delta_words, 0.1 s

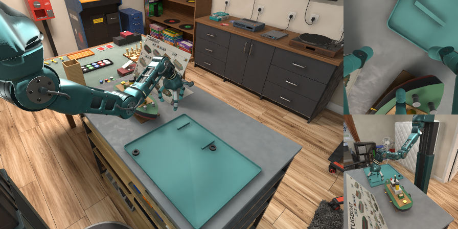R 3 643 908, 0 100 0, -75 0 -67, 95, tips 0 -56 153, 48 28 153, -48 28 153. Base. Camera 1586, 0 63 78, 100 0 0

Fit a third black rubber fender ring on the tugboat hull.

R left 2 down 8 tipaway 0 open 1t500499500i500501500m500500500 B500500500
